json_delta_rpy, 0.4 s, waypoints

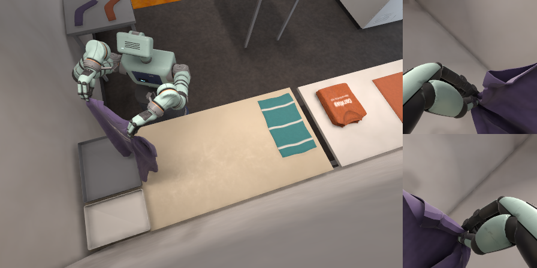R 505 -46 733, 70 -6 -71, 71 -6 70, 0, tips 15 38 103, 20 48 106, 5 44 104. L 626 181 733, 61 -35 -71, -61 35 -71, 0, tips 13 -43 101, 20 -49 106, 7 -46 105. Base. Camera 829 463 1430, -34 -3 -94, -17 98 3

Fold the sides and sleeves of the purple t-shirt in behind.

{"right": {"position": {"x": -0.8, "y": 1.2, "z": 0.4}, "rotation": {"roll": -0.1, "pitch": 0.0, "yaw": 0.0}, "thumb": {"thumb_x": 2.7, "thumb_y": 27.8, "thumb_z": -17.6}, "index": {"index_x": -3.7, "index_y": -23.4, "index_z": -12.9}, "middle": {"middle_x": -1.6, "middle_y": -8.8, "middle_z": -5.4}}, "left": {"position": {"x": -0.9, "y": 1.6, "z": 0.4}, "rotation": {"roll": -0.3, "pitch": 0.1, "yaw": 0.2}, "thumb": {"thumb_x": 4.2, "thumb_y": -23.2, "thumb_z": -15.5}, "index": {"index_x": -4.0, "index_y": 26.0, "index_z": -14.0}, "middle": {"middle_x": -2.3, "middle_y": 11.6, "middle_z": -6.8}}, "base": {"forward": -57.2, "left": 83.4, "turn_left": -1.8}}
